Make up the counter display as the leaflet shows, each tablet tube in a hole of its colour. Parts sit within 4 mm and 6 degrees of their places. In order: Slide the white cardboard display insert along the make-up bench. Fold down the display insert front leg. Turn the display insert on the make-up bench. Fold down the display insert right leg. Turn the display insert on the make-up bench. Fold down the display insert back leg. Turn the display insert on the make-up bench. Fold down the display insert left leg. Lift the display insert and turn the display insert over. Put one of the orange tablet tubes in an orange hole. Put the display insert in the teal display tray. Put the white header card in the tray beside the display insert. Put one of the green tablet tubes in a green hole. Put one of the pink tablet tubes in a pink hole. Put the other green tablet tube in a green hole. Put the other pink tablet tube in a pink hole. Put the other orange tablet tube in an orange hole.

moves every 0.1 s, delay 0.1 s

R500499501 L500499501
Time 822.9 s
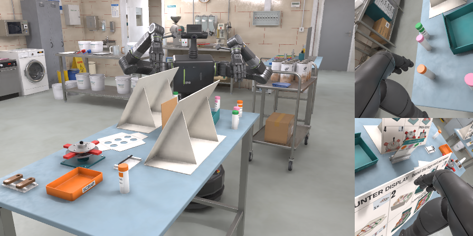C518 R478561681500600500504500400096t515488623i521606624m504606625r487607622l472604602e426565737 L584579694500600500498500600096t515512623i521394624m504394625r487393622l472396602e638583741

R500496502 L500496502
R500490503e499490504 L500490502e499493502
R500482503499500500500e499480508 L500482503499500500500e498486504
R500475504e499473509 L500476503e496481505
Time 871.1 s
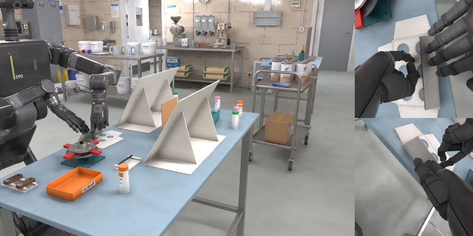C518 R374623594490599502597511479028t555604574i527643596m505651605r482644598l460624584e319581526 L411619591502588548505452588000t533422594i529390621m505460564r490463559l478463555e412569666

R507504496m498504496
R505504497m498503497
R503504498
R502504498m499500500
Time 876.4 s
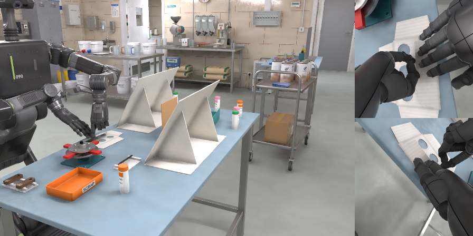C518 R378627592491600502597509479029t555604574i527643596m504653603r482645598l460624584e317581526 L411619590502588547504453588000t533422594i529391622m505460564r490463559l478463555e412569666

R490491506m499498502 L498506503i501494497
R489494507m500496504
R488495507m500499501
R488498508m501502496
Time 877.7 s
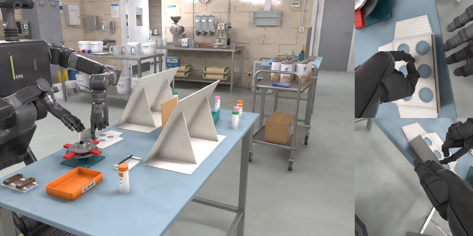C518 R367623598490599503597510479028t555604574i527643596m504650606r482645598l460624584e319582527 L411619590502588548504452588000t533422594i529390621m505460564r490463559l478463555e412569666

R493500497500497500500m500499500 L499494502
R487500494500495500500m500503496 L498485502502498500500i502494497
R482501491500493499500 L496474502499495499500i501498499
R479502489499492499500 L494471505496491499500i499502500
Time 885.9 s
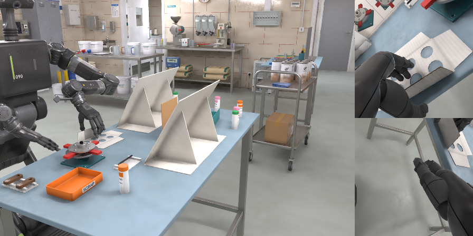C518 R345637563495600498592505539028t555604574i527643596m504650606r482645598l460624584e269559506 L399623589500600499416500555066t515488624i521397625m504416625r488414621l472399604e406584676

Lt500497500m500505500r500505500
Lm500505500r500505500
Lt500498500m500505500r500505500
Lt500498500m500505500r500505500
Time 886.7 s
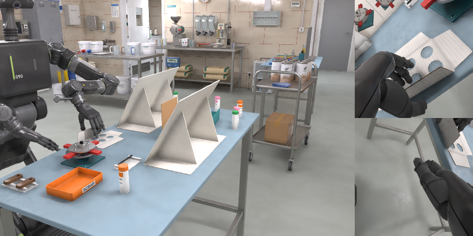C518 R345637563495600498592505539028t555604574i527643596m504650606r482645598l460624584e269559506 L399623589500600499416500555056t515483624i521396625m504427625r488426621l473399604e406584676

Lt500498500m500504500r500505500
Lt500498500m500504500r500505500
Lt500498500m500504500r500505500
Rm500499500 Lt500498500m500504500r500505500
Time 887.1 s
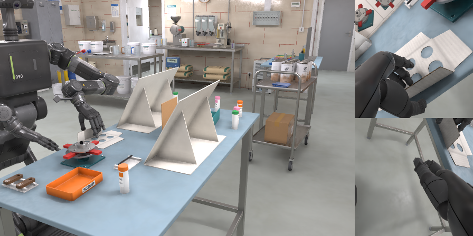C518 R345637563495600498592505539028t555604574i527643596m504650606r482645598l460624584e269559506 L399623589500600499416500555051t515480624i521396625m504432625r488432621l473399604e406584676

Rm500503496 Lt500498500m500504500r499505500
Lt500498500m500504500r499505500
Lt500498500m500504500r500505500
Lt500498500m500504500r500505500
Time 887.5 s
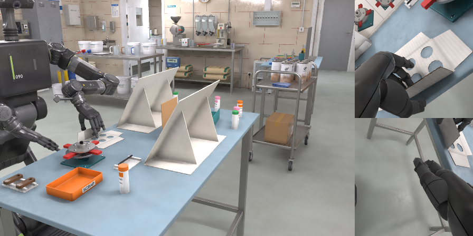C518 R345637563495600498592505539027t555604574i527643596m504649607r482645598l460624584e269559506 L399623589500600499416500555047t515478624i521396625m504437625r487438621l472399604e406584676

Lt500498500m500504500r500505500
Lt500498500m500504500r500505500
Lt500498500m500505500r500505500
Lt500498500m500505500r500505500
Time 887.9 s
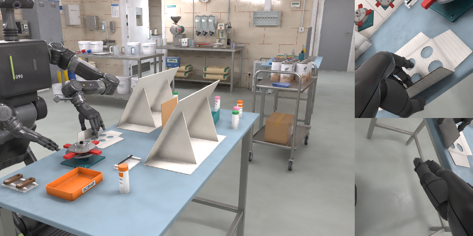C518 R345637563495600498592505539028t555604574i527643596m504650606r482645598l460624584e269559506 L399623589500600499416500555042t515476624i521396625m504442625r488444622l472399604e406584676

Lt500497500m500505500r500504500
Lm500505500r500503500
Lt500497500
Lt500497500
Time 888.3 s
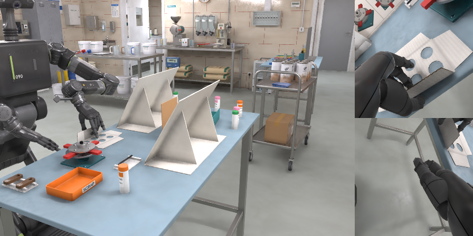C518 R345637563495600498592505539028t555604574i527643596m504650606r482645598l460624584e269559506 L399623589500600499416500555036t515473624i521396625m504448625r488449622l472399604e406584676

hold
Lt500497500
Lt500497500
hold
Lt500497500
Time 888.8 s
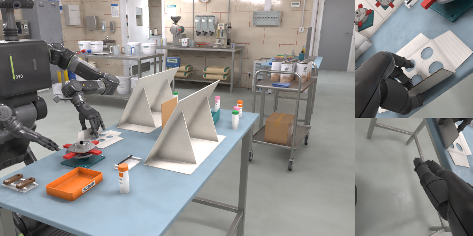C518 R345637563495600498592505539028t555604574i527643596m504650606r482645598l460624584e269559506 L399623589500600499416500555032t515470624i521396625m505449625r488449622l472399604e406584676

hold
Lt499498500
Lt499497500
hold
Lt500497500
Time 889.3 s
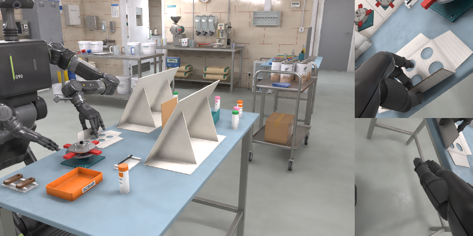C518 R345637563495600498592505539028t555604574i527643596m504650606r482645598l460624584e269559506 L399623589500600499416500555028t515466624i521396625m505449625r488449622l472399604e406584676

Lt500497500
Lt500497500
Lt500497499i500502501m500501500r500479500l500501501
Lt501491496i500506501m500503498
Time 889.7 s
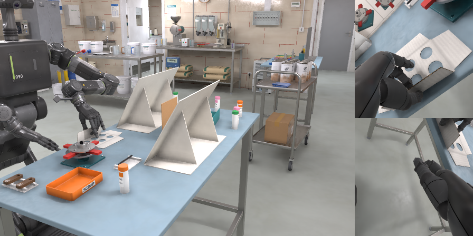C518 R345637563495600498592505539028t555604574i527643596m504650606r482645598l460624584e269559506 L399623589500600499416500555026t515464625i521397625m504449625r487449622l472399604e406584676

Lt502486494i500509502m500505497
Lm500506497l500499500
Lt500492497i500504501
Lt499494498m500503499
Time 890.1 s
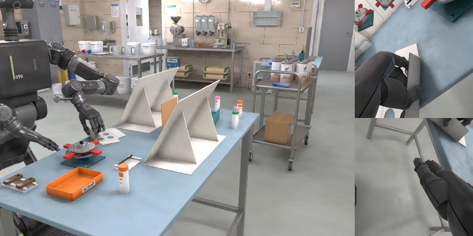C518 R345637563495600498592505539028t555604574i527643596m504650606r482645598l460624584e269559506 L399623589500600499416500555012t518454621i521405627m504451624r488428622l472399604e406584676

L500499500t500487494i500506501m500505497l500502501
L500499496t502474485i500515502m501509495l500503501
L499499493t503472482i500518502m501511494
L499499493t501478485i500515501r500501500l500503501
L500499495t497485490m500509495l500504502
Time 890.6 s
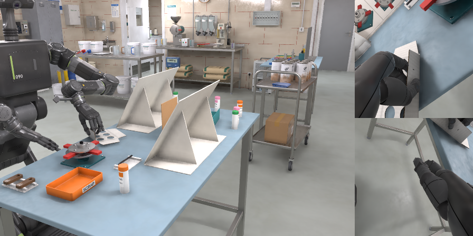C518 R345637563495600498592505539028t555604574i527643596m504650606r482645598l460624584e269559506 L398623587500600499416500555000t523441615i520415629m505453623r488428622l473405607e406584675

L500500498t495491494l500504502
Li501507500l500503501
Lr500501500
L500499501m500502499
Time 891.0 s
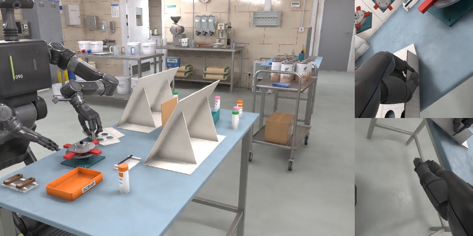C518 R345637563495600498592505539028t555604574i527643596m504650606r482645598l460624584e269559506 L398623586500600500416500555000t526435611i519420629m505459620r488429622l473411609e406584673

Lt494493495
Li501507499r500501500l499499500
Lt495492495i501508499
hold
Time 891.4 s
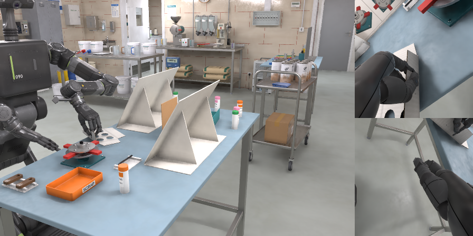C518 R345637563495600498592505539028t555604574i527643596m504650606r482645598l460624584e269559506 L398623586500600499416500555000t526434611i519420629m504459620r488430622l473413610e406584673

Lr500501500
hold
Li501507499r500501500
hold
Lt495489494i502511497r500502500
Lt495488494i502515495r500507500
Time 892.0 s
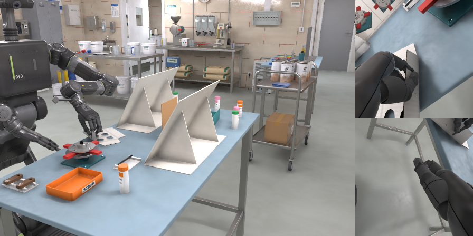C518 R345637563495600498592505539028t555604574i527643596m504650606r482645598l460624584e269559506 L398623586500600499416500555000t526433610i518422628m504458621r488432622l472412610e406584673

Lr500510500
Lt494490494i502513497r500508500
L499499501500502500500i502512498
L497499502500506500500
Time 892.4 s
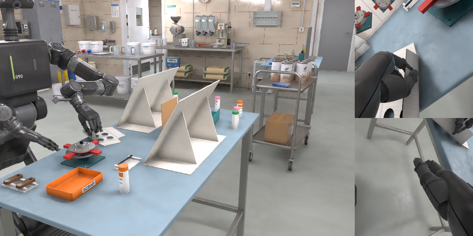C518 R345637563495600498592505539028t555604574i527643596m504650606r482645598l460624584e269559506 L398623586500600499416500555000t527429610i518424625m504459621r488441622l472412610e406584673

L495499503500512500500
L493499503500516500500
L493499504500518500500
Rm500499500 L494499504500518500500
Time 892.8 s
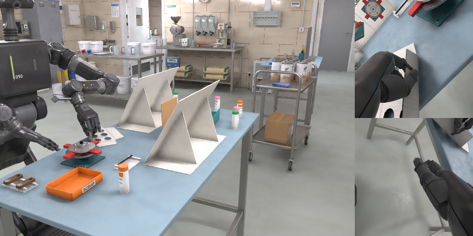C518 R345637563495600498592505539028t555604574i527643596m504650606r482645598l460624584e269559506 L396623586500600500427500568000t527428610i518424625m504459621r488441622l472412610e407583676

Rm500503496 L495499505500518501500e506490516
L495499505499518501500
L496499507499518500500
L496499507500518500500
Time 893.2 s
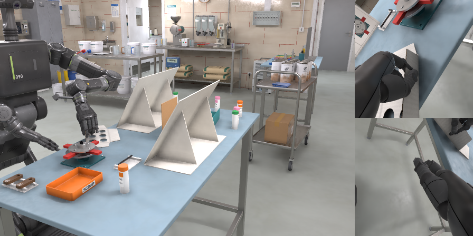C518 R345637563495600498592505539027t555604574i527643596m504649607r482645598l460624584e269559506 L394623588500600499446500584000t527428610i518424625m504459621r488441622l472412610e409580682

L497499508500518500500
L497499508500519501500
L498500509500519501500
L499500509500518500500
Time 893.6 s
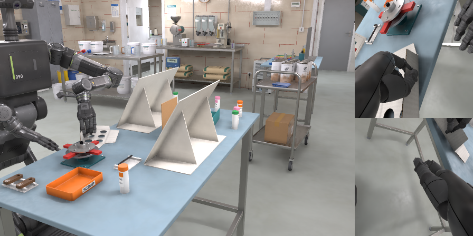C518 R345637563495600498592505539028t555604574i527643596m504650606r482645598l460624584e269559506 L393623591500600500470500595000t527428610i518424625m504459621r488441622l472412610e410576689

L500499508500518500500
L500499508500518500500e505485511
L500500508500518501500
L501500508500518501500
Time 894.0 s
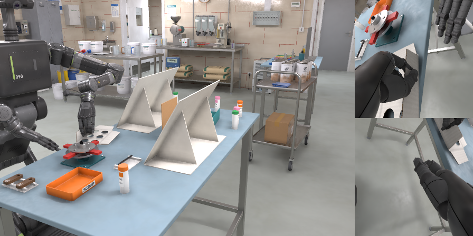C518 R345637563495600498592505539028t555604574i527643596m504650606r482645598l460624584e269559506 L392623594500600500495500600000t527428610i518424625m504459621r488441622l472412610e412571694

L502500508500519500500
L503500508500518500500
L503500508500518500500
L503500507500518500500
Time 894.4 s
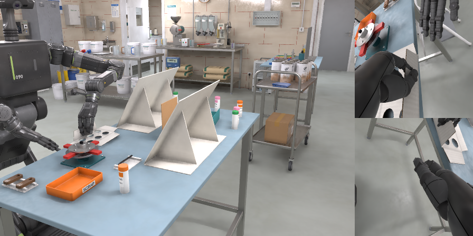C518 R345637563495600498592505539028t555604574i527643596m504650606r482645598l460624584e268559506 L393623597499600500520500598000t527428610i518424625m504459621r488441622l472412610e413567696

L504500507500518500500
L505501507500518500500
L505501507500519500500
L505501506500519500500
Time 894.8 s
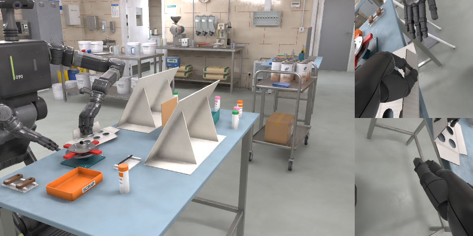C518 R345637563495600498592505539028t555604574i527643596m504650606r482645598l460624584e268559506 L395624599500600500544500590000t527428610i518424625m504459621r488441622l472412610e413565697

L504502505500516500500
L504502504500512500500
L502501503500507500500
hold
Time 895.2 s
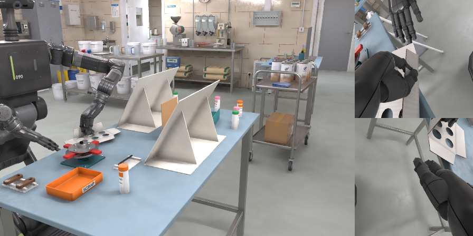C518 R345637563495600498592505539028t555604574i527643596m504650606r482645598l460624584e269559506 L397624601499600500561501579000t527428610i518424625m504459621r488441622l472412610e414565695

hold
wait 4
L499499500
hold
hold
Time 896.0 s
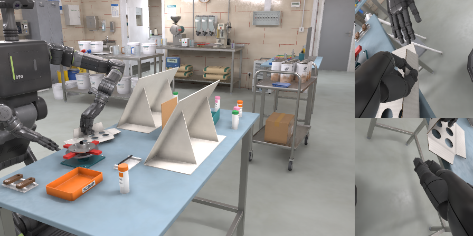C518 R345637563495600498592505539028t555604574i527643596m504650606r482645598l460624584e269559506 L397624601499600500562501579000t527428610i518424625m504459620r488441622l472412610e414565695

hold
L500499501t495495496i501511498m501500499r500499500
Lt491516507i501504499m500487503r499491501e501496499
Lt489542514i501496500m498468506r500484501l501502500
Lt489557514i503491500m499464505r499480500l500500499
Lt490553509i503488501m500471502r501486499l500497499
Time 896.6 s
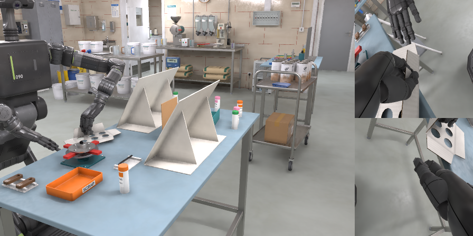C518 R345637563495600498592505539028t555604574i527643596m504650606r482645598l460624584e269559506 L397624601499600500562501579000t524439615i518426625m504447623r487434623l472413610e414564695

Lt496533501i502493500m501483499r500488499l500499499
Lt498513499i501498500
Lt500503500
Li500501500
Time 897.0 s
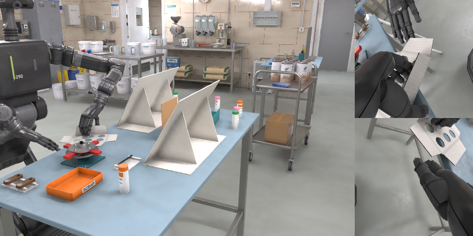C518 R345637563495600498592505539028t555604574i527643596m504650606r482645598l460624584e269559506 L397624601499600500562501579061t515491624i521415625m504416625r487416622l473413609e414564695

hold
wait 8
L500496501
L500489501
L500479501
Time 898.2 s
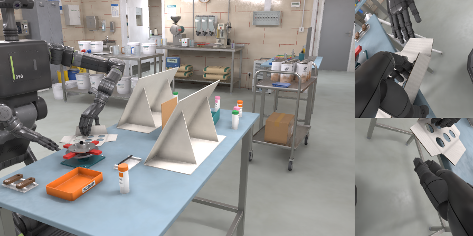C518 R345637563495600498592505539028t555604574i527643596m504650606r482645598l460624584e269559506 L397624601499600500562501579061t515491625i521416625m504415625r487415622l473413609e414564695

L500469501
L499468500501496500500
L499478500502489500500
Rm500499500 L500490500503484500500
